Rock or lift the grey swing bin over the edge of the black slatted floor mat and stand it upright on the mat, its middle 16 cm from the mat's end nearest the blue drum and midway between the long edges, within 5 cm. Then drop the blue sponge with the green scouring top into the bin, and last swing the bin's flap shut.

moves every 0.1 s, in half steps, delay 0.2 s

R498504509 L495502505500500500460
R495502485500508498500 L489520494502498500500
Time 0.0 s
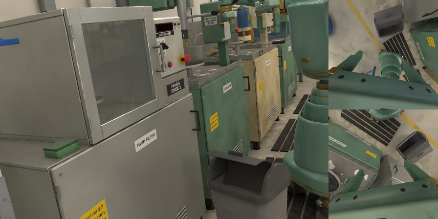C514 R580525693498600500526501404110e594475772 L606520605498600497474502596110e652479569

R498500462500522500500 L490552490500494500500
R501498445500530500500 L491580486500490500500
R502498440500532498500 L492596483500488502500
R502498440498534498500 L490604482498486502500
R502500440498534500500 L490604480498486502500
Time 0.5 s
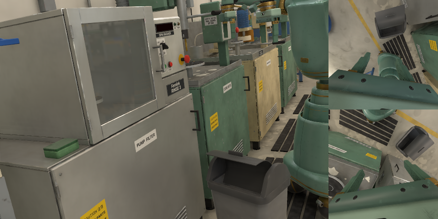C514 R581524685498600501509501400110e593475767 L605533603498600497469502595070e653485567

R502500440500532500500 L490606480500486502500
R504500438500532500500 L488608480500486502500
R502502440498534500500 L489606484501486504500
R502502440498534500500 L493606487499486504500
R503500442498532500500 L495604487498486502500
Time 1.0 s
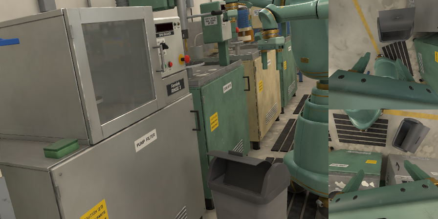C514 R583524669498600502477501403110e590474752 L604561598496600495456503590070e656501565

R503502442498534500500 L493608485500486502500
R499502447500532498500 L492608481501484504500
R498502451500528498500 L496606478499486504500
R499502465498520500500 L498606480499486504500
R497504486 L498608482499486504500
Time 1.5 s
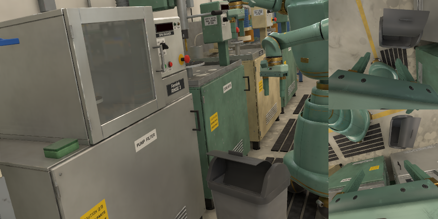C514 R584523654499600502448501414110e591475736 L604588593494600493444503583070e659515566

L495608485498486502500
L492610483498486502500
L491598484499486504500
L493578487501490504500
L494550493500494502500
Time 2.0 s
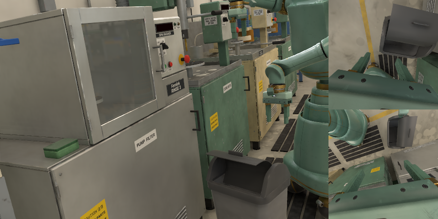C514 R584523651498600501443500418110e591475732 L604616588493599490434503575070e660529571

hold
hold
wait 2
L494508501
R490504500 L493510504
R488504500 L493510504
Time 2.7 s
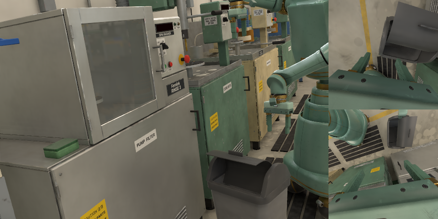C514 R584523651498600501443500418110e591475732 L604624587492599490431502572070e660534574

hold
L494508501
hold
L496506503
R492506502 L498506500
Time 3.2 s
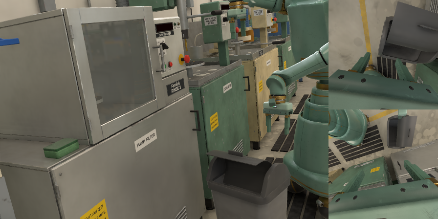C514 R584524651498600501443500418110e591475732 L603625587492599490431502572070e660534575

R490514500e521484432 L500516500e552510465
R490532500500500498500e517490433 L500534500e556536464
R492548500e513500434 L498552500500500498500e556554466
R492556500e511506434 L496562501e553560471
R492550500e511508434 L496554501e551552469
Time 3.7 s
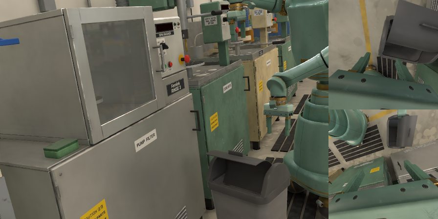C514 R583527651499600501443500418110e591477732 L604628587492599490431502572070e661539575

R494544501e510508437 L498548500e550546465
R496540501e510508437 L496544501e548542464
R496540501e510508437 L496546503e548544466
R496534501e512504436 L496538501e550542465
R496522503500500500500e516494438 L496526501e552534465
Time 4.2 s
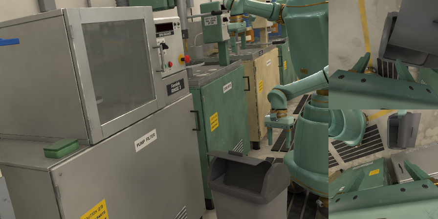C514 R583540651499600501443501418110e587485732 L604641587493599490431502572070e664557574

R498506502e522480436 L494510501e549512470
R496500501 Le544492475
hold
hold
hold
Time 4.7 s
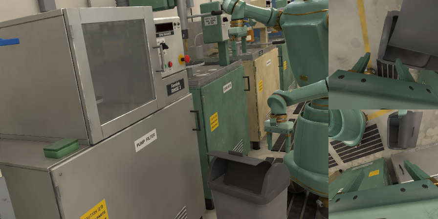C514 R583544651498600501443500418110e585488733 L603645586492599490431502572070e666566573

L497534496
L496560493
L496574493500500502500
L494576493
L494576493
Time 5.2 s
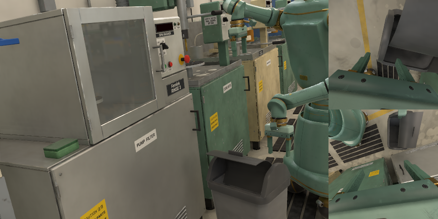C514 R583544651499600501443500418110e585489733 L603651586493599490431502572070e665568576

L496574493502498500500
L495562495
L493550497
L493546497
L493540497
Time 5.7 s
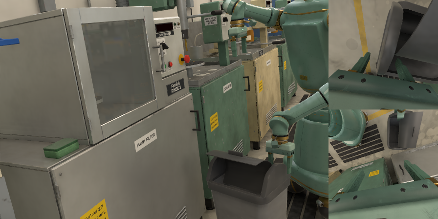C514 R583544651499600502443500418110e585489733 L602669584492599491431501572070e661574585

L496526499
hold
hold
L496506503500500500460
L496506503500500500460
